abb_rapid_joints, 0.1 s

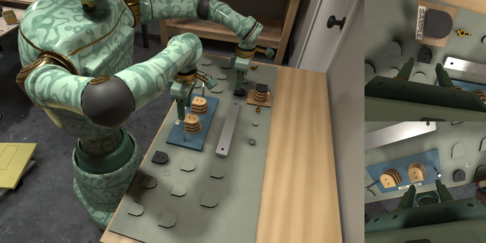R joints 123 27 -102 115 -103 97 -125, 425 -76 123, 0 0 -100, 0 -100 0, 52. L joints 97 37 -81 89 126 -118 91, 562 197 68, 0 0 -100, -1 -100 0, 55. Torso joints 242. Base. Camera 613 -673 686, -22 68 -70, 95 31 0
T_ROB_R: MoveAbsJ [123.5,27.1,-101.7,114.8,-102.9,96.8,-125.0], vmax, fine, tool0;
T_ROB_R: g_MoveTo 51.6;
T_ROB_L: MoveAbsJ [97.1,36.6,-81.2,89.3,125.5,-117.9,91.3], vmax, fine, tool0;
T_ROB_L: g_MoveTo 55.4;
Set_torso [241.6];
Set_base [0.0,0.0,0.0];

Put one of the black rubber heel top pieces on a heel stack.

T_ROB_R: MoveAbsJ [125.4,35.1,-102.6,121.5,-102.8,97.7,-126.9], vmax, fine, tool0;
T_ROB_R: g_MoveTo 54.9;
Set_base [0.0,0.1,0.0];
